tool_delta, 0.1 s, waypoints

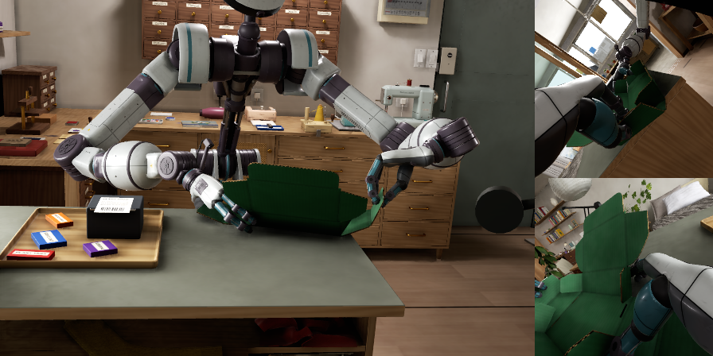R -17 476 1510, 86 51 3, 5 -2 -100, 119, tips 21 -27 144, 29 142 146, 6 142 147. L 310 414 1501, -36 89 -29, 93 34 -14, 0, tips 23 -48 153, 33 -64 154, 6 -65 154. Base. Camera 1361, 1 24 97, 100 -6 0

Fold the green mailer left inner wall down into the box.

R498518496509499493500t500503502i500497502m500496503 L510492500498498495500t503467485i495521490m501512494 B500500500
